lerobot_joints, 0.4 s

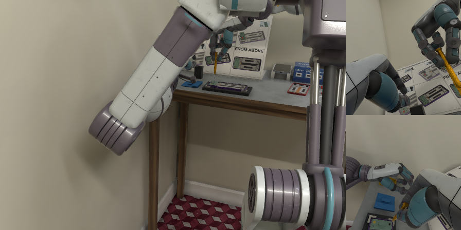R joints 120 16 -110 101 -110 30 -142, 637 247 944, -4 15 -99, 46 88 11, 0, tips 22 46 153, 25 67 155, 9 56 78. L joints 15 34 1 108 23 10 24, 706 349 906, 88 -31 -36, -41 -10 -91, 0, tips 22 -45 154, 25 -71 155, 9 -55 93. Torso joints 463. Base. Camera -817 214 1254, 92 13 -37, 15 -99 3
{"right_j1.pos": 119.6, "right_j2.pos": 15.7, "right_j3.pos": -109.8, "right_j4.pos": 101.0, "right_j5.pos": -110.2, "right_j6.pos": 29.9, "right_j7.pos": -141.8, "right_grip.pos": 0, "right_thumb_x.pos": 22.2, "right_thumb_y.pos": 46.1, "right_thumb_z.pos": 152.9, "right_index_x.pos": 24.6, "right_index_y.pos": 67.3, "right_index_z.pos": 155.2, "right_middle_x.pos": 8.9, "right_middle_y.pos": 56.0, "right_middle_z.pos": 78.4, "left_j1.pos": 14.6, "left_j2.pos": 33.7, "left_j3.pos": 0.7, "left_j4.pos": 107.8, "left_j5.pos": 22.9, "left_j6.pos": 10.3, "left_j7.pos": 23.9, "left_grip.pos": 0, "left_thumb_x.pos": 22.0, "left_thumb_y.pos": -45.3, "left_thumb_z.pos": 153.7, "left_index_x.pos": 24.6, "left_index_y.pos": -70.9, "left_index_z.pos": 155.0, "left_middle_x.pos": 8.6, "left_middle_y.pos": -54.5, "left_middle_z.pos": 92.6, "t1.pos": 462.7, "forward.pos": 0.0, "left.pos": 0.0, "turn_left.pos": 0.0}

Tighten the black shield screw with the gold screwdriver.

{"right_j1.pos": 120.1, "right_j2.pos": 15.6, "right_j3.pos": -110.2, "right_j4.pos": 101.1, "right_j5.pos": -110.8, "right_j6.pos": 29.6, "right_j7.pos": -140.1, "right_grip.pos": 0, "right_thumb_x.pos": 25.5, "right_thumb_y.pos": 64.0, "right_thumb_z.pos": 146.9, "right_index_x.pos": 27.9, "right_index_y.pos": 49.4, "right_index_z.pos": 148.1, "right_middle_x.pos": 8.8, "right_middle_y.pos": 56.0, "right_middle_z.pos": 78.7, "left_j1.pos": 14.7, "left_j2.pos": 33.8, "left_j3.pos": 0.9, "left_j4.pos": 108.1, "left_j5.pos": 23.0, "left_j6.pos": 10.0, "left_j7.pos": 24.0, "left_grip.pos": 0, "left_thumb_x.pos": 21.8, "left_thumb_y.pos": -45.4, "left_thumb_z.pos": 153.7, "left_index_x.pos": 24.4, "left_index_y.pos": -70.8, "left_index_z.pos": 155.6, "left_middle_x.pos": 8.6, "left_middle_y.pos": -55.1, "left_middle_z.pos": 92.7, "t1.pos": 460.5, "forward.pos": 0.0, "left.pos": 0.1, "turn_left.pos": 0.0}
